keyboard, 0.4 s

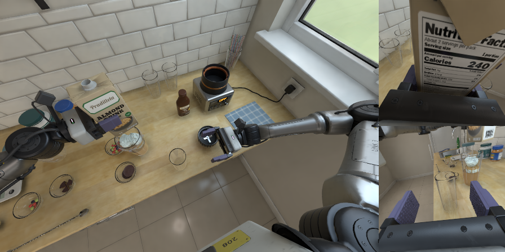R 76 455 148, -95 -6 -31, -31 0 95, 94. L -241 327 211, 76 17 63, 64 0 -77, 60. Camera 620, 0 89 45, 100 0 0

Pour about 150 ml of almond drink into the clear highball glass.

L> d29 f3 s54 k3 e7 j4 x11
